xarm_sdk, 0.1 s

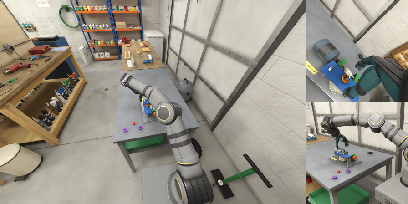R 561 113 129, 1 1 -100, 6 -100 -1, 63, tips 13 1 104, 20 77 105, 6 77 105. Base. Camera 22 147 627, 72 -11 -69, -15 -99 0
arm.set_servo_cartesian([560.9, 113.2, 129.4, -179.5, -0.3, 3.2])
arm.set_gripper_position(660)
arm.move_thumb(13.1, 1.4, 104.2)
arm.move_index(19.9, 76.6, 105.3)
arm.move_middle(5.7, 76.6, 104.6)
base.move(0.0, 0.0, 0.0)

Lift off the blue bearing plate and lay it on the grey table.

arm.set_servo_cartesian([561.8, 112.8, 124.9, -179.8, -0.2, 3.1])
arm.set_gripper_position(659)
arm.move_thumb(13.1, 2.1, 103.9)
arm.move_index(19.8, 76.3, 105.1)
arm.move_middle(5.7, 76.8, 104.7)
base.move(0.1, -0.1, 0.0)
